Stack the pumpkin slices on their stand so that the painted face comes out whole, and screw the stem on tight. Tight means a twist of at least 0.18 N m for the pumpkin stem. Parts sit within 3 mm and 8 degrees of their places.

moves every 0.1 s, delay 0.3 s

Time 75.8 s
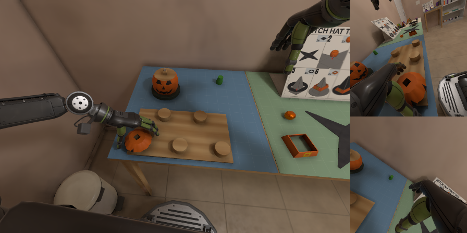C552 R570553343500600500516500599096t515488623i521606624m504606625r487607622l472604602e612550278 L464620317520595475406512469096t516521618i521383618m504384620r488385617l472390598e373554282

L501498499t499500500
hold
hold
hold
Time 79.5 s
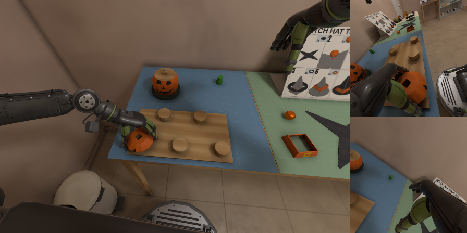C552 R570553343500600500516500599096t515488623i521606624m504606625r487607622l472604602e612550278 L466620318511597476404504472092t515511623i521397625m504411625r487411622l473410609e376553287

Lt500488503
hold
Li500507502
hold
hold
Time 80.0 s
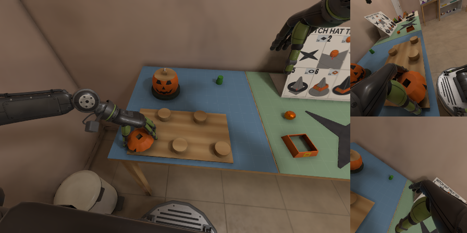C552 R570553343500600500516500599096t515488623i521606624m504606625r487607622l472604602e612550278 L466620318511597476404504472090t515510624i521398625m503413625r488411622l472409609e376553287

Lt500493502i499504501m500502500
Lt500499500i500501500m500500501
L500500499500500500500t500502499i500499499m500498500r500498500l500498499
Lt500503499i500496499m500496500r500495500l500496498
Lt500507496i500489495m500483499r500483500l500490496
L500499499t500513492i500481488m500477496r500477495l499479488
Lt497509494i499489493m501481496r500480494
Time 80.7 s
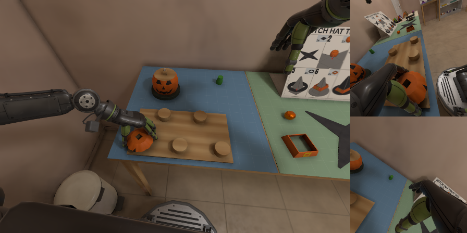C552 R570553343500600500516500599096t515488623i521606624m504606625r487607622l472604602e612550278 L466620318511597476404504472094t515514622i521398625m503411626r488409622l472408608e376553287

Lt501503498i500496496m501487495
Lt499497501i500501501
Lt501498501m500497498
Lt499499500
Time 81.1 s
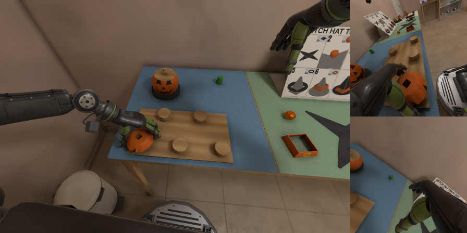C552 R570553343500600500516500599096t515488623i521606624m504606625r487607622l472604602e612550278 L466620318511597476404504472096t514524616i521384617m504389622r488386617l471388597e376553287

Lt501500500
hold
hold
L500498499
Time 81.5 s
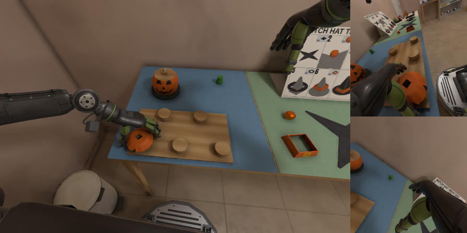C552 R570553343500600500516500599096t515488623i521606624m504606625r487607622l472604602e612550278 L466620318511597476404504472096t514521618i521385619m504385620r488384616l471387596e376553287

L500498498500499500500
L500498498500497500500
L500498498500495499500
L501498497500493499500
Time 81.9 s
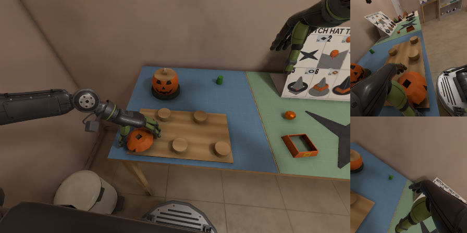C552 R570553343500600500516500599096t515488623i521606624m504606625r487607622l472604602e612550278 L466619318511597476404504471096t515521618i521385619m504385620r488384616l471387596e375553287

L501499497501491499500
L501499497501490499500
L501499497500489498500
L501500497500489498500
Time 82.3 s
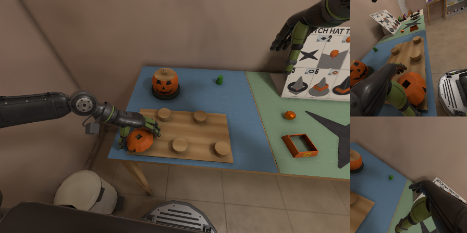C552 R570553343500600500516500599096t515488623i521606624m504606625r487607622l472604602e612550278 L466619317514596478408505462096t515521618i521385619m504385620r488384616l471387596e374553284

L501500497500490499500
L501500498501491499500
L501500497501492499500
L501499497500494499500
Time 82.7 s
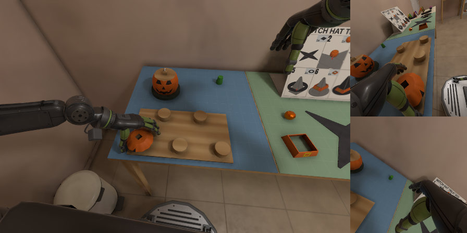C552 R570553343500600500516500599096t515488623i521606624m504606625r487607622l472604602e612550278 L467619316520596481415507448096t515521618i521385619m504385620r488384616l471387596e372553281

hold
L500499499500498500500
hold
hold
